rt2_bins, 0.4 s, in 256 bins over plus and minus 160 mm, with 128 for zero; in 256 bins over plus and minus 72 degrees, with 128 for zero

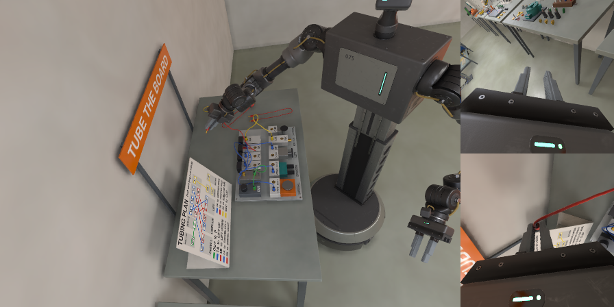R 587 -436 1203, 57 -42 -71, -65 30 -70, 12. L 450 468 1085, 86 24 -45, -8 -81 -59, 28. Base. Camera 978 402 2083, -31 -56 -77, -74 65 -18

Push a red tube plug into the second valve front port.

0 138 149 203 113 100 144 255 128 128 128 128 128 128 189 128 128 128
